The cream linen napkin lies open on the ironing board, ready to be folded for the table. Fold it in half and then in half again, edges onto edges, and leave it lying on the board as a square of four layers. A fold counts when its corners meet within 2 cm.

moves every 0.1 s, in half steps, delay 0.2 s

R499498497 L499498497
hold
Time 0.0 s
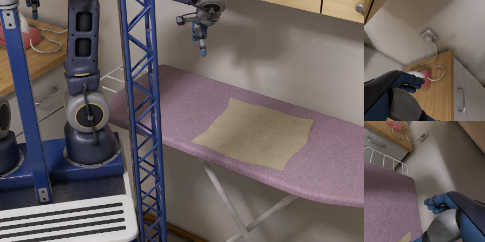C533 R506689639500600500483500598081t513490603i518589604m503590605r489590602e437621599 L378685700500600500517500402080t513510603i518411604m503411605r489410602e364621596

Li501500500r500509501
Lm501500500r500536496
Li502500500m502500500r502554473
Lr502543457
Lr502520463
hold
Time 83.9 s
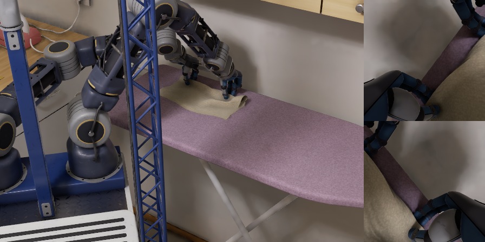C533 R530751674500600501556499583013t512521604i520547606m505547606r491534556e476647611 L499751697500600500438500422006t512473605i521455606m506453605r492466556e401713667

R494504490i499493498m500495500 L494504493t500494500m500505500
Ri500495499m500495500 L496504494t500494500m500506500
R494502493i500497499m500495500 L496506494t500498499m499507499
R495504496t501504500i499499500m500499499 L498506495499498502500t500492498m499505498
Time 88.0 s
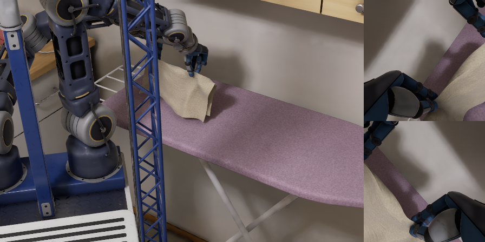C533 R502714647500600501561499579000t513527604i521537604m505538606r491536547e424633589 L472714672500600500433500426000t514467605i522460605m503460605r492464547e376691669

hold
hold
hold
hold
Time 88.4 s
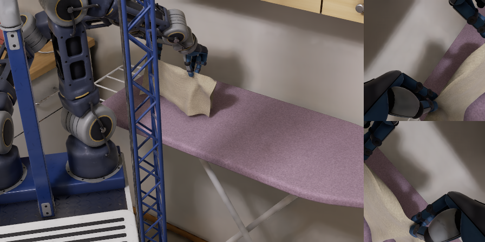C533 R502714647500600501561499579000t513527604i521537604m505538606r491536547e424633589 L472714672501600499433500425000t514467605i522460605m503460605r492464547e376691669

hold
hold
hold
hold
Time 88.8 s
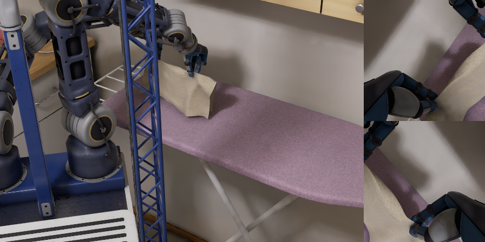C533 R502714647500600501561499579000t513527604i521537604m505538606r491536547e424633589 L472714672501600499433500425000t514467605i522460605m503460605r492464547e376691669

hold
hold
hold
hold
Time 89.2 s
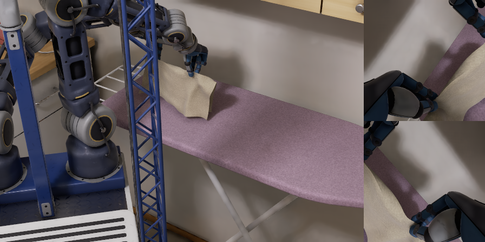C533 R502714647500600501561499579000t513527604i521537604m505538606r491536547e424633589 L472714672501600499433500425000t514467605i522460605m503460605r492464547e376691669

hold
hold
hold
hold
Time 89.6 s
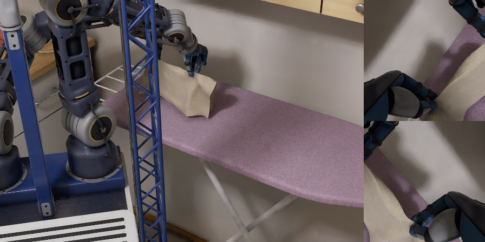C533 R502714647500600501561499579000t513527604i521537604m505538606r491536547e424633589 L472714672501600499433500425000t514467605i522460605m503460605r492464547e376691669

hold
hold
hold
hold
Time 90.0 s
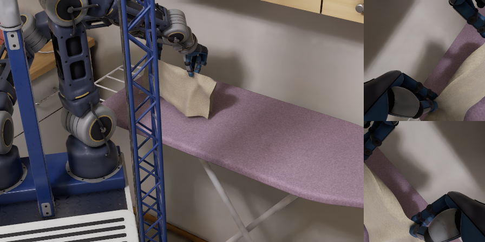C533 R502714647500600501561499579000t513527604i521537604m505538606r491536547e424633589 L472714672501600499433500425000t514467605i522460605m503460605r492464547e376691669

hold
hold
hold
hold
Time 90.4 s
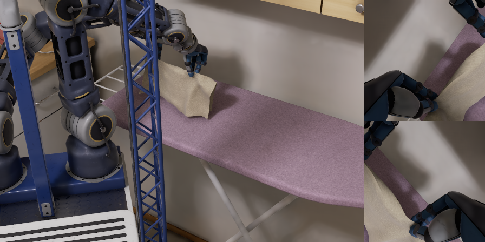C533 R502714647500600501561499579000t513527604i521537604m505538606r491536547e424633589 L472714672501600499433500425000t514467605i522460605m503460605r492464547e376691669

hold
hold
hold
R501498498498498499500 L501498498502502501500
R494498504499486497500 L495496502502514501500e493512506
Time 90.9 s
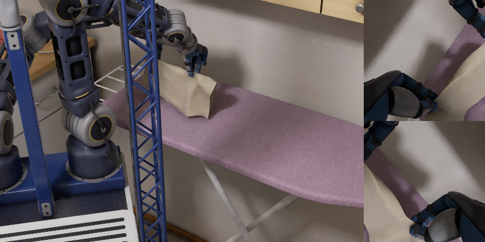C533 R502714647500600501561499579000t513527604i521537604m505538606r491536547e424633589 L472714672501600499433500425000t514467605i522460605m503460605r492464547e376691669

R487496509502474496500 L488496507504524502500
R481494513503468499500 L484494510504530500500
R481492513503466499500 L485492508504534497500
R481492513504466497500 L487492509503534495500e472532513
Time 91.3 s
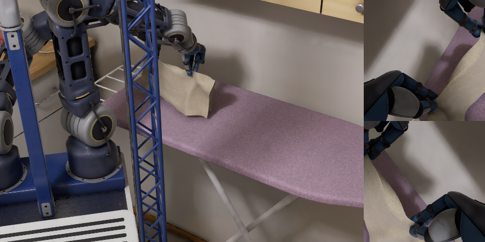C533 R499714650501600502544498590000t513527604i521537604m505538606r491536547e425633589 L470714673501600502421502439000t514467605i522460605m503460605r492464547e372694670

R481490513505466498500 L487492509503534495500e476534513
R481490513507466499500 L487490509503534495500e475530510
R478492514507466499500 L488490507503534495500e480528508
R477496516507466499500 L488496507503534495500e485532508
